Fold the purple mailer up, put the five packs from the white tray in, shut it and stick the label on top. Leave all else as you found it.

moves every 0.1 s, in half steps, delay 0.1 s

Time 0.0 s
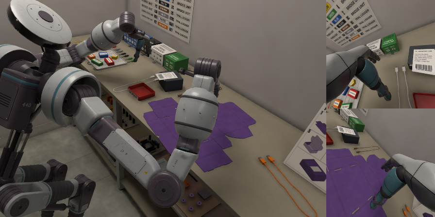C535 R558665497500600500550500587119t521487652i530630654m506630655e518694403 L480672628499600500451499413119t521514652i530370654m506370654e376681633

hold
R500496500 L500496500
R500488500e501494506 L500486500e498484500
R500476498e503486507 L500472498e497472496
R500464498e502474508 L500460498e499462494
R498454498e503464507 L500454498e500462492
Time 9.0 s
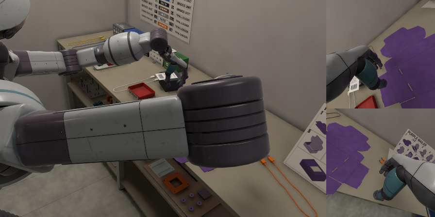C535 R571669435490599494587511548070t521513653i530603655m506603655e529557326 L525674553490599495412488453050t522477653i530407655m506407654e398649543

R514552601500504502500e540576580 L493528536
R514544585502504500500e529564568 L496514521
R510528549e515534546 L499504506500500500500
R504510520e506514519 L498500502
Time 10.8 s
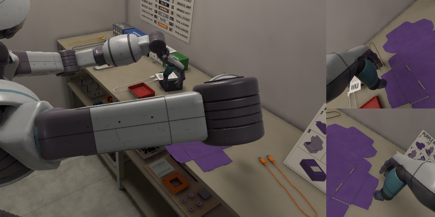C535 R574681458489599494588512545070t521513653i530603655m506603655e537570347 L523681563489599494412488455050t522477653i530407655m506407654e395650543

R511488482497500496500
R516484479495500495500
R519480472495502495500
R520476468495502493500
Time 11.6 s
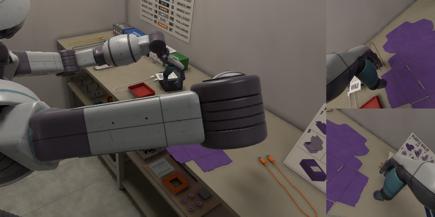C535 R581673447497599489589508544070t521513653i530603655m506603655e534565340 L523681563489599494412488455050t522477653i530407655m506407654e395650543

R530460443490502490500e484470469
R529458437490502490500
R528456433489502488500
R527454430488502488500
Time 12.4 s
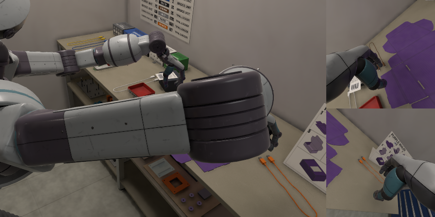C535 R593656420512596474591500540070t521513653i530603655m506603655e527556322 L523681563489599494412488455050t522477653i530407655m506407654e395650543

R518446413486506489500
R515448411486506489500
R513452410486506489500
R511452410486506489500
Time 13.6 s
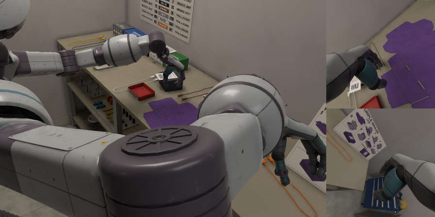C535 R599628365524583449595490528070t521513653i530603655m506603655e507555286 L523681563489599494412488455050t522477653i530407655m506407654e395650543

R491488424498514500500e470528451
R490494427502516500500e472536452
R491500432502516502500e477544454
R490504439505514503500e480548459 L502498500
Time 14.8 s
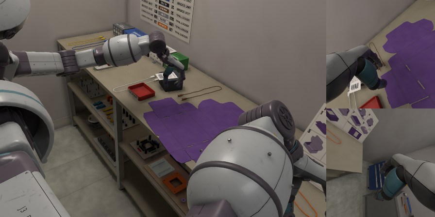C535 R592631333506588454600495503070t521513653i530603655m506603655e497586262 L523681563489599494412488455050t522477653i530407655m506407654e395650544

R490524510507502507500e511562502
R491524516507502507500e511562502
R492522522507502507500
R493520526505500507500
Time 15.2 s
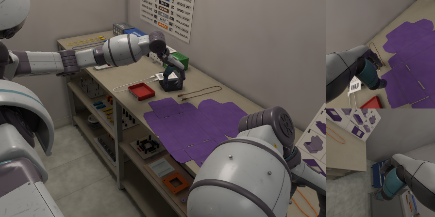C535 R589636334501591458600499501070t521513653i530603655m506603655e498597262 L523681563489599494412488455050t522477653i530407655m506407654e395650543

R494518530505498507500e520556517
R494514534505498505500e520550519
R495510538505498505500e523546522
R493506540505498505500e523540524
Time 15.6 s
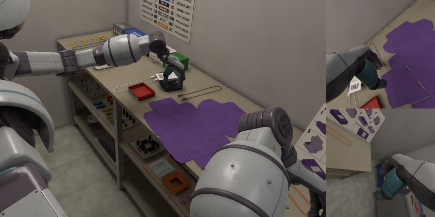C535 R588640340497593462600504501070t521513653i530603655m506603655e502608265 L523681563489599494412488455050t522477653i530407655m506407654e395650543

R494506542505496505500e523538526
R494504544503496506500e523534526
R496504544503494504500e524530528
R496500542503494504500e524524530
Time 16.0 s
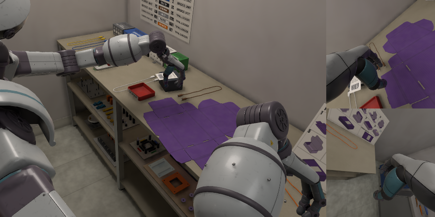C535 R587642348494594465600507504070t521513653i530603655m506603655e506615270 L523681563489599494412488455050t522477653i530407655m506407654e395650543

R494498542503494504500e521522526
R493494540e521518526
R495496538500496502500e522516528
R497494535500496502500e519516525
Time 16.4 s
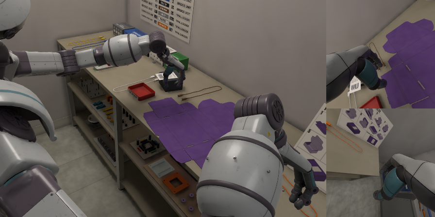C535 R585641357494594467599509507070t521513653i530603655m506603655e511620276 L523681563489599494412488455050t522477653i530407655m506407654e395650544

R497494535502494502500e517512523
R496492531502494502500e517510523
R496492529500496502500e516508521
R495492525500498502500e514506520
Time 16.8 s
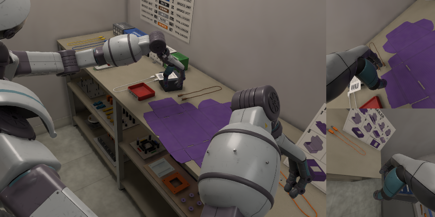C535 R585640364494594467599510511070t521513653i530603655m506603655e515622281 L523681563489599494412488455050t522477653i530407655m506407654e395650543

R496494523500498500500e511504516
R498496519500496500500e509502513
R497498515
R498494513
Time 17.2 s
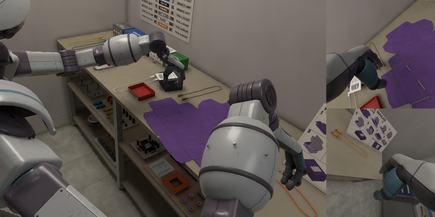C535 R584639368494594467599511513070t521513653i530603655m506603655e517623285 L523681563489599494412488455050t522477653i530407655m506407654e395650543

R498496509
hold
hold
R500500500
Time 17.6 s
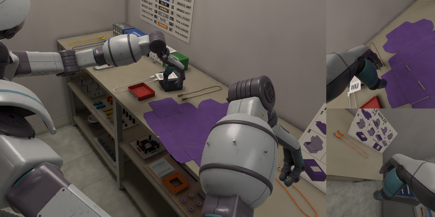C535 R584638370494594467598511514070t521513653i530603655m506603655e518624286 L523681563489599494412488455050t522477653i530407655m506407654e395650543

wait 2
R499508516502498502500
R499518537504496501500
R497534568507492503500
R495544591507490503500
R494552607509490504500
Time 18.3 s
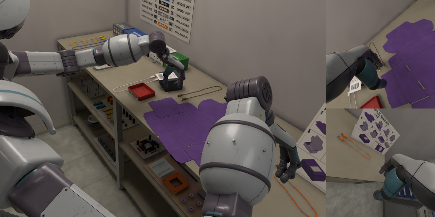C535 R583641377494595470598512517070t521513653i530603655m506603655e520627290 L523681562489599494412488455050t522477653i530407655m506407654e395650543

R495552611511490504500e525544568
R495552609511490502500
R492550607511490502500
R493554609511490504500
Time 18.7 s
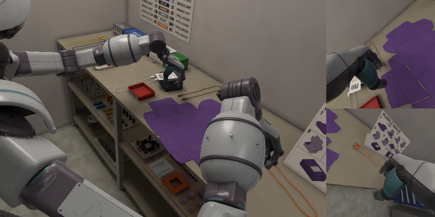C535 R582652399493597475596513524070t521513653i530603655m506603655e526636305 L523681563489599494412488455050t522477653i530407655m506407654e395650543

R495554609513488504500
R495554609513488502500
R493552609513490502500
R493552609511490502500e506534572
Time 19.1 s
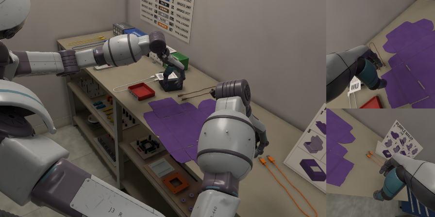C535 R581663421492598482594514532070t521513653i530603655m506603655e528646320 L523681563489599494412488455050t522477653i530407655m506407654e395650543

R495552609511490502500
R495552609513490502500
R494556607513490504500 L500504500
R495562601511490502500 L501520504
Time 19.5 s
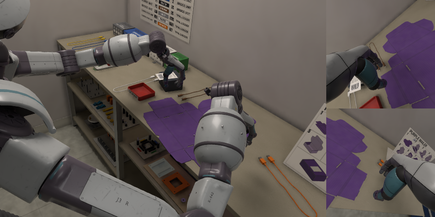C535 R580673443490599488591514539070t521513653i530603655m506603655e529653335 L523681563489599494412488455050t522477653i530407655m506407654e395650543

R497570590511490502500 L504540511
R496588564e484536532 L507566517
R499598535506496499500e482536510 L510582522500498500500
R500594510 L508586519
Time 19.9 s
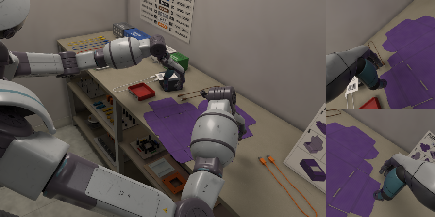C535 R579688462488599493588514546070t521513653i530603655m506603655e527660348 L524688565489599494412488455050t522477653i530407655m506407654e396652542

R500578500 L505576513
R501550496 L501554506
R500530498 L500536502
L500514502
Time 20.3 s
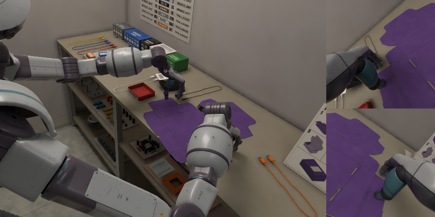C535 R579703463489599494588512547070t521513653i530603655m506603655e523666347 L525703567489599494412487454050t522477653i530407655m506407654e396658539

hold
hold
hold
R500502500
hold
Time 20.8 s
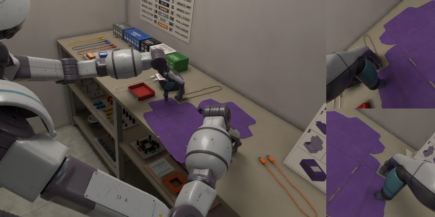C535 R579705463489599494588512547070t521513653i530603655m506603655e523666347 L525705568489599494412488454050t522477653i530407655m506407654e396658539

hold
L498500498
Rm500501499
hold
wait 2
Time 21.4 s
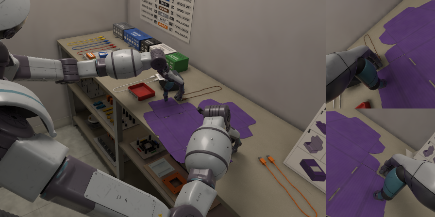C535 R579705463490599494588512547070t521513653i530603655m506604654e523667347 L525705567489599494412488454050t522477653i530407655m506407654e396658539

hold
R500502500 L500504500
R499504496 L498506498
R495504493 L493506495
R487504486 L488504490
R480504479498498502500 L480506483
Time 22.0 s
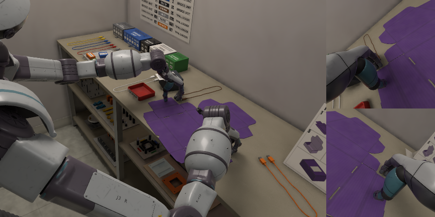C535 R578705462490599495588511547071t521513653i530604655m506604654e523667346 L524706567489599494412488454050t522477653i530406655m506407654e395659539

R467504466498490502500 L466506474500496500500
R452506452498480502500 L448506461500492500500i500501500
R445506446500478502500i500498500m500499501 L435506449498488502500
R447506449498482502500 L430506446498488502500
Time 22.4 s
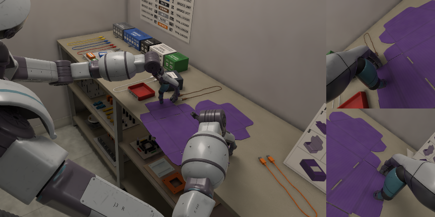C535 R571705455491599494583511554071t521513653i530605655m506604654e521667338 L517706561491599495414489451050t522477653i530406655m506406654e388661540

R460504461498490502500 L432506446498488502500i500502500
R473504475i500498500 L433506448498488502500
R483506485 L438506453497488505500
L445506458497492505500i501501500
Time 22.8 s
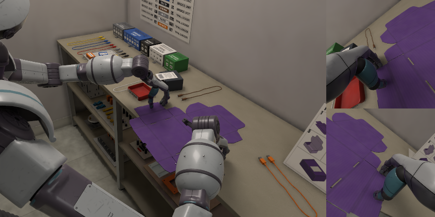C535 R564705448491599494580511559070t521513653i530603654m506603655e519667327 L504706550492599494418490444050t522477653i530407655m506406654e374665540

L457506468
L471508475498498502500
L483508487
Rm500500499 L493506493
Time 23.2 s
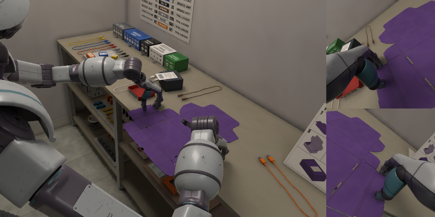C535 R563705448491599494580511559070t521513653i530602654m506603655e519667326 L496706544492599494420490441050t522477653i530407655m506407654e366667540

Ri500501500 Lm500501501
Li499500500
hold
R498498498i500501501m500500501 L500502498
R494468499 L501474494498504502500
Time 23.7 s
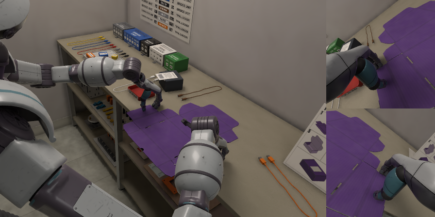C535 R563705448491599494580511559070t521513653i530602654m506603654e519667326 L496706544491599493420489441050t522477653i530407655m506407655e366667540

R484432499502500498500 L508446486498508500500
R452416495508500488500 L521434471500520498500
R414432488513500481500i500500499 L529452452500534498500m500499499
R385458486518500476500 L535474440502540498500
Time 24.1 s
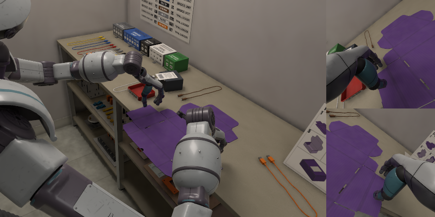C535 R557693447496600497580505559070t521513653i530603655m506603655e520665324 L498697540491599494415489449049t522477653i529407655m506407655e368664542

R375478486519500474500e467518443 L537490440501542496500
R369494487521500471500e461526448 L538500444499542496500
R369496487521500471500e457534459 L538504444499542496500e528498497
R369500489521500471500e450548471 L538502444499540496500
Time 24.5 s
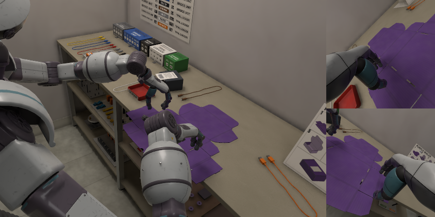C535 R534688445515598511579481558070t521513653i530603654m506603655e514668313 L506695528492600497403491476050t522477653i529407655m506407654e374664541

R373504494523502471500e442560483 L536500444499540494500
R381526507524502469500e430574495 L536502442499542494500
R394548523524500467500e419584501 L536502444499542494500
R412574540524500467500e412586509 L538502444499542496500
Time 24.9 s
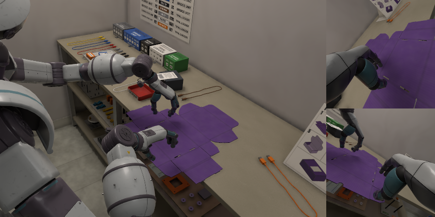C535 R511690445536590526573456552070t521513653i530603654m506603655e502679309 L513695517495600499400495505050t522477653i529407655m506406654e381664540

R428588551522500467500e412582517 L538506444499540496500
R453590560521500470500e424568527 L534522446499538496500
R476578566519500474500e444554535 L530540453499532496500
R510546561513498483500e481530538 L519552470500520498500
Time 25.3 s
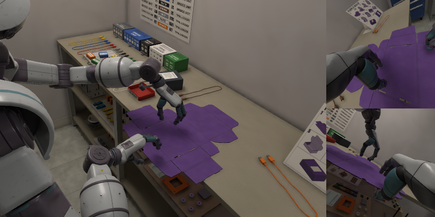C535 R499706456554575538561434544070t521513653i530603654m506603655e486695312 L521698506497600501405497532050t522477653i529407655m506406654e389665538

R534516548e508510533 L508556488500508498500
R534496528e516498519 L502546498
Re507496507 L500534500
L498526500
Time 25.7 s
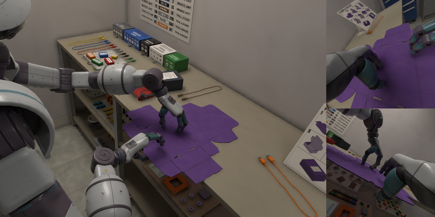C535 R504709464557571541557430542070t521513653i530603654m506603655e485699319 L523706503499600500407499538049t522477653i530409654m506406654e391668535

L498530500
L498532500i501498500
Li501497501
hold
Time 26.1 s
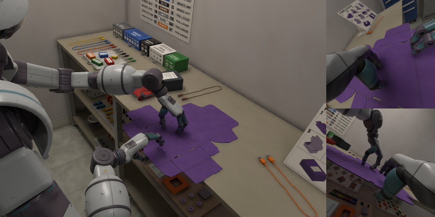C535 R504709464557571541557429542070t521513653i530603654m506603655e485698318 L523706503499600500407499538049t521477653i529409654m506407654e391669534

hold
Li501496501
hold
Li501495501
R507502505
hold
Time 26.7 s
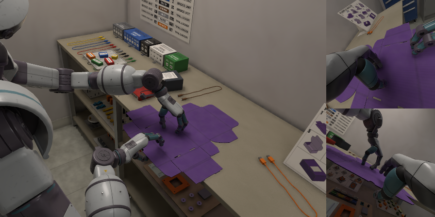C535 R504709464557571541557429542070t521513653i530603654m506603655e485698318 L523706503499600500407499538049t521477653i530409654m506407654e391669534

Li501494501
hold
hold
R507490505
R509478506 Li501493501
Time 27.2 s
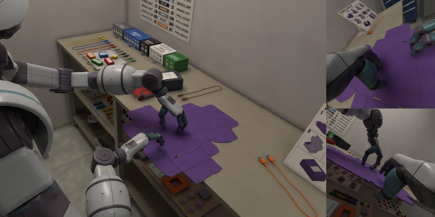C535 R504709464557571541557429542070t521513653i530603654m506603655e485698319 L523706503499600500407499537049t521477653i530408654m506407654e391669534

R514456508497500505500
R516444509494500509500e531488524 Li501493502
R524434518490500512500e542482539
R533438522489500514500t500504500e546482548 Li501493502
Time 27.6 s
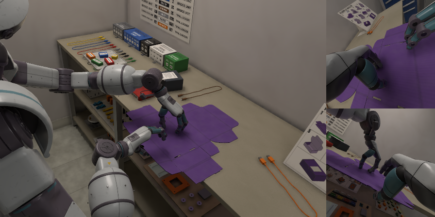C535 R506700466555574539560433543074t521509653i530603654m506603655e488697321 L523706503499600500407499537049t522477653i530408654m506407654e391669534

R543444530489500516500e545482552 Li501492501
R550458535489500516500t500506500e543480553
R557470540492500512500t500508500e539480552 Li501491501
R561484541494500509500t500510501e533482543 Lt499501501
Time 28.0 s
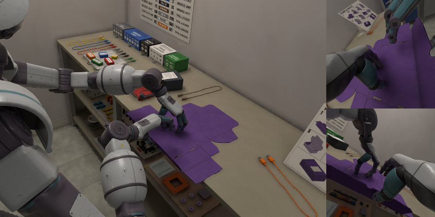C535 R514690471547582533566442548076t521507653i530603654m506603655e496694331 L523706503500600500407500538049t522477653i530408655m506407654e391669534

R559504542t500511501e523488534
R557514540t500512500e515490526 Li501491501
R545526530t501512500
R535526522 Lt499502500
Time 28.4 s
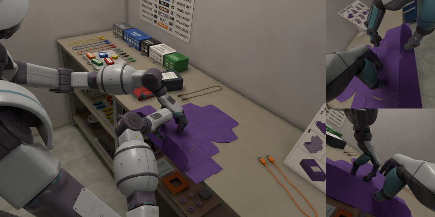C535 R524690479544584531568446549072t521511654i530603654m506603655e501691338 L523706503499600500407499537048t522476654i530408655m506407654e391669534

R523526514t501508500 Lt499503500
R516520511
R516520507 Li501490501
Li501491500
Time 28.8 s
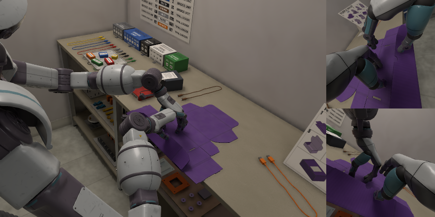C535 R526692480543585531568447550070t520513653i530603654m506603655e502691340 L522706503500600500407500537049t521476653i530407655m506407654e391669534

R513518506t502508499 Lt500504500
hold
hold
R507510503 Lt501504500
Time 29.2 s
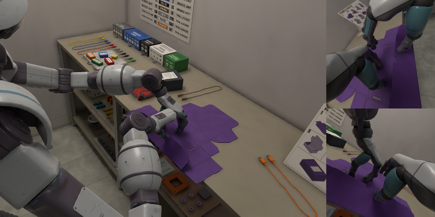C535 R526692480543585531569447550070t521513653i530603654m506603655e502691340 L522706503499600500407499538050t520476653i530406654m506407654e391669534

R499504496t502508500
R488494478
R475486456e496496458 Lt501499501i500498501
R470492430503500495500t500503500e493492430 Lt501495500i500502500m500501500
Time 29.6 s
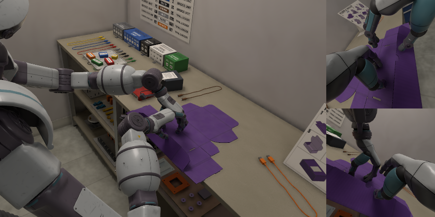C535 R524690478544584532568446549065t523518653i530603654m506603655e501691339 L523707503499600500407499538050t521477652i530406654m506407654e391669534

R475500415t500500501e488486409 L500528500t501491500i499505500m500502500
R490494416505498507500t499498501e493474402 L500512500t501491499m500503500
R508472427510498518500t499497501e509456409 L498492500
R523456442512496530500t499496500e523440420 L495476495500488500500t500497500m500501500
